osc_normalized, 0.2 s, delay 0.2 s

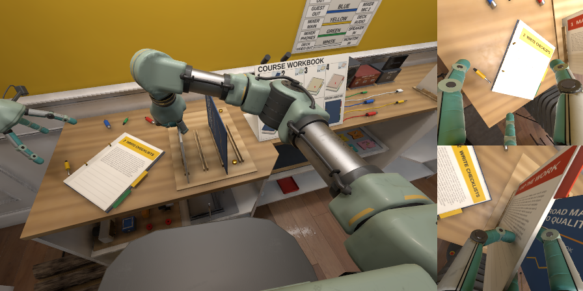R 558 65 180, 35 -1 -94, 12 -99 5, 18, tips 0 1 133, 18 17 148, -19 17 147. L 577 448 166, 11 -41 -91, 29 -86 42, 142, tips 0 82 147, 71 -41 147, -71 -41 147. Base. Head -9 49. Camera 104 -8 584, 65 -10 -75, -15 -99 0

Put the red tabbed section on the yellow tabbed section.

[-0.004, -0.002, 0.170, 0.000, 0.000, 0.000, 0.95, 0.000, 0.000, 0.000, 0.000, 0.000, 0.000, 0.000, 0.000, 0.000, 0.000, 0.000, 0.000, 0.000, 0.000, 0.000, -1.00, 0.000, 0.000, 0.000, 0.000, 0.000, 0.000, 0.000, 0.000, 0.000, 0.000, 0.000, 0.000, 0.000, 0.000]
